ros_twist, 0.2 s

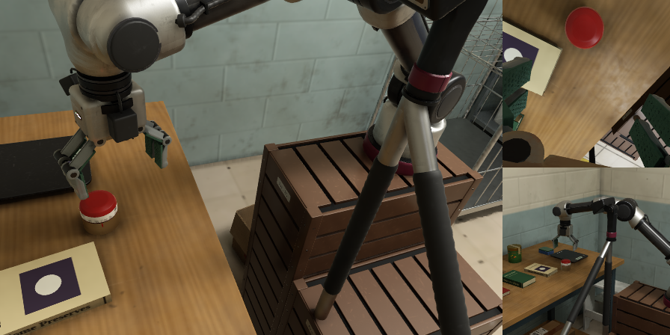R 148 614 162, 0 0 -100, 31 -95 0, 112. Camera -320 630 572, 68 -34 -65, -36 -93 11

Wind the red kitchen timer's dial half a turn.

finished: true
